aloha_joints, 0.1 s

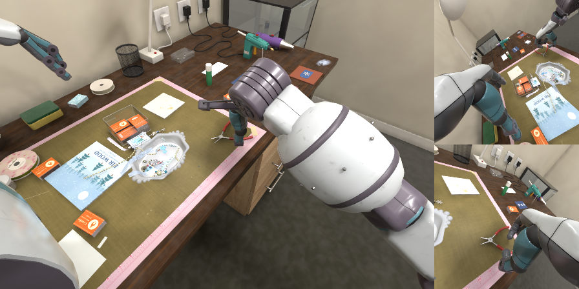R joints 95 5 -70 106 32 -89 50, 630 277 26, 0 1 -100, 82 57 0, 16, tips 24 32 134, 26 82 136, 9 54 93. L joints -8 47 89 133 89 -98 0, 317 602 210, 0 0 -100, -100 0 0, 119, tips 21 14 152, 30 -130 154, 6 -130 154. Torso joints 280. Camera 240 48 475, 53 41 -74, 61 -79 0
[-0.136, 0.817, 1.554, 2.320, 1.559, -1.716, -0.005, 1.00, 0.021, 0.014, 0.152, 0.030, -0.130, 0.154, 0.006, -0.130, 0.154, 1.651, 0.092, -1.226, 1.857, 0.567, -1.553, 0.866, 0.13, 0.024, 0.032, 0.134, 0.026, 0.082, 0.136, 0.009, 0.054, 0.093, 0.280]

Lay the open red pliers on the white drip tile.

[-0.137, 0.817, 1.553, 2.320, 1.558, -1.716, -0.005, 1.00, 0.021, 0.013, 0.152, 0.030, -0.130, 0.154, 0.006, -0.130, 0.154, 1.633, 0.082, -1.237, 1.865, 0.511, -1.601, 0.947, 0.11, 0.024, 0.033, 0.134, 0.026, 0.080, 0.136, 0.008, 0.054, 0.094, 0.281]
